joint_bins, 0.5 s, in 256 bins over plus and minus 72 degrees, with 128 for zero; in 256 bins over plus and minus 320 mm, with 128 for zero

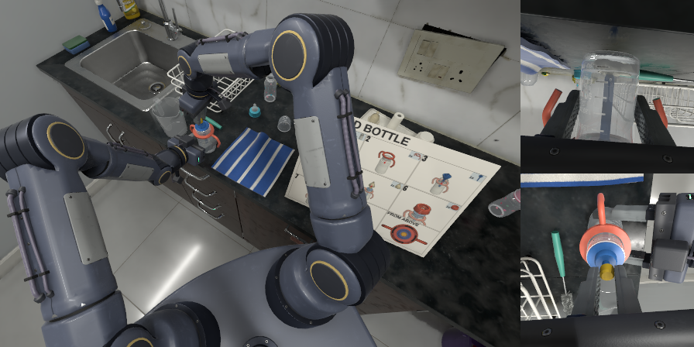R joints -16 48 -1 75 -17 51 -13, 602 -64 153, 19 14 -97, -59 81 0, 15. L joints -11 67 -5 92 -54 -42 10, 604 -65 51, 55 -75 -37, 80 60 0, 56. Torso joints 578. Base. Head -23 59. Camera 36 -26 716, 47 -20 -86, -39 -92 0

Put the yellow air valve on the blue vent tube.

129 129 128 128 128 127 128 19 128 128 128 128 128 128 128 107 128 128 128 128 128 128
